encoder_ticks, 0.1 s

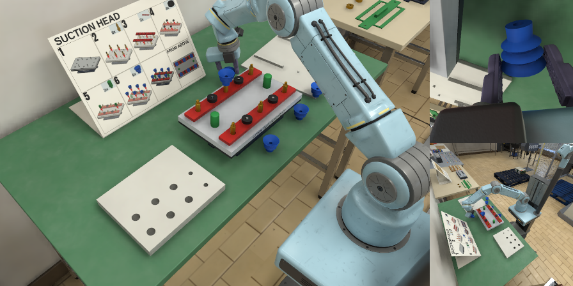R joints 13 56 -3 68 -31 76 -155, 651 -196 53, -18 -16 -97, 81 54 -24, 42. Torso joints 529. Base. Camera 31 583 769, 46 -50 -73, -74 -67 0
2198,2683,2011,2822,1692,2911,281,42,529,0,0,2048

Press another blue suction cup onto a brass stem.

2160,2646,1967,2814,1650,2966,323,33,529,0,0,2048
